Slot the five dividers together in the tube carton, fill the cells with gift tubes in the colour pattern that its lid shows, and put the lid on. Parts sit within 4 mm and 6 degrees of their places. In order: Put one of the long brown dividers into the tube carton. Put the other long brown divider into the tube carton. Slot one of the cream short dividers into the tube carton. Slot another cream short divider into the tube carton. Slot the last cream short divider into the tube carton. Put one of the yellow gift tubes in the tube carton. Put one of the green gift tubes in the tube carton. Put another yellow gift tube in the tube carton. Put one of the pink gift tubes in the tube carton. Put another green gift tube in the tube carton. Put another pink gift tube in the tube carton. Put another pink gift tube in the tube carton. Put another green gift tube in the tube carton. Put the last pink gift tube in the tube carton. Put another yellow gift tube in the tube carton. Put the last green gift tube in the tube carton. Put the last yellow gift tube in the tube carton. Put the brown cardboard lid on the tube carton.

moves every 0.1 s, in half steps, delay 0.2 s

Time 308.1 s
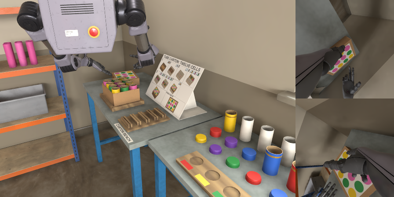C524 R464610678403523507521568571067t578551606i529631610m505634617r488565615l472545589e495577575 L421604672589475539485405472029t555396574i530357597m505346602r480356598l456378585e383578564

Ri500503496m500505495r498517488
Ri500503496r499508492l498508493
Rt497502500l499504495 L501508502
Rm500501499 L503524503
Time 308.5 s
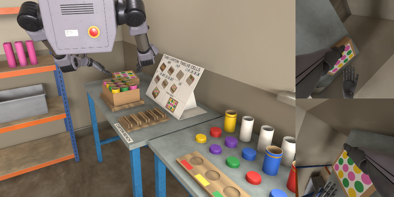C524 R464610678403523507521568571029t557603575i530640601m505652604r480640603l457618589e495577575 L421604672589475539485405472029t555396574i530357597m505346602r480356598l456378585e383578564

R498508499 L503540503
R494526500500498500500l500499501 L501546502
R491546502l500502497 L502546501
R494558500 L502540501
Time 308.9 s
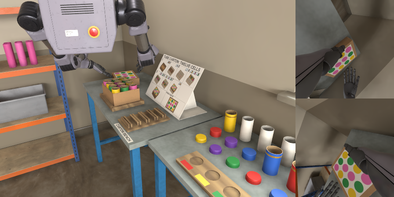C524 R464611678403523507521568571028t555604575i530640601m505654602r480645598l456620588e495577575 L422610672589475538485405472029t555396574i530357597m505346602r480356598l456378585e382577565

R496554499 L504530501
R495540496 L508518502
R488520497 L513510504
R484508497 L517504505
